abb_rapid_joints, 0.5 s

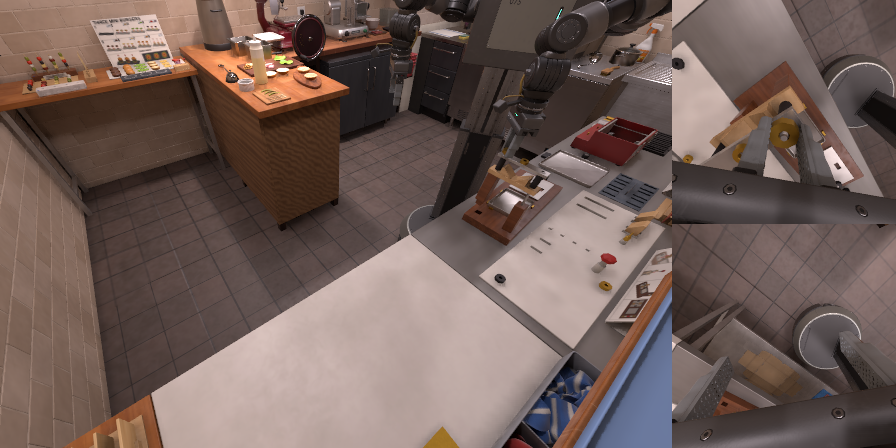R joints 120 51 -124 125 -71 10 -135, 426 -350 1188, 1 0 -100, -91 -42 0, 110. L joints 107 0 -124 78 -60 24 -84, 575 55 1148, 0 0 -100, -96 -29 0, 27. Torso joints 937. Base. Camera 1464 -79 1580, -63 -31 -71, -44 90 0
T_ROB_R: MoveAbsJ [120.4,50.9,-124.3,124.9,-71.4,9.7,-134.8], vmax, fine, tool0;
T_ROB_R: g_MoveTo 110.0;
T_ROB_L: MoveAbsJ [107.4,-0.4,-124.2,77.6,-59.6,24.0,-83.6], vmax, fine, tool0;
T_ROB_L: g_MoveTo 26.7;
Set_torso [937.2];
Set_base [0.0,0.0,0.0];

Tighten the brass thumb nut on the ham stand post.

T_ROB_R: MoveAbsJ [120.8,51.5,-124.3,125.9,-71.6,9.5,-134.4], vmax, fine, tool0;
T_ROB_L: MoveAbsJ [107.9,-0.2,-123.8,78.9,-59.8,23.4,-82.9], vmax, fine, tool0;
T_ROB_L: g_MoveTo 0.0;
Set_base [107.6,-6.6,-7.3];
